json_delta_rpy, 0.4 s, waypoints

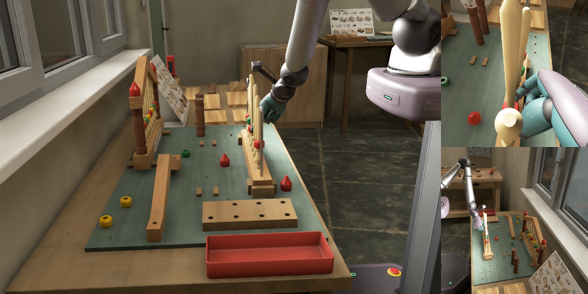R 451 -171 138, 51 1 -86, -18 -98 -12, 13, tips 15 26 124, 15 65 126, 7 44 65, -10 42 58, -21 41 53. Base. Camera 583 987 510, -2 -94 -35, -100 3 -3

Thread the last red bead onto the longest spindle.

{"arm": {"position": {"x": 0.2, "y": -0.1, "z": -0.4}, "grip": 0.15, "thumb": {"thumb_x": -0.1, "thumb_y": -2.2, "thumb_z": 0.0}, "index": {"index_x": 0.2, "index_y": 2.1, "index_z": 0.1}, "middle": {"middle_x": -0.1, "middle_y": 0.7, "middle_z": -0.2}, "ring": {"ring_x": -0.1, "ring_y": 0.0, "ring_z": -0.2}, "little": {"little_x": 0.4, "little_y": 0.0, "little_z": 0.2}}}
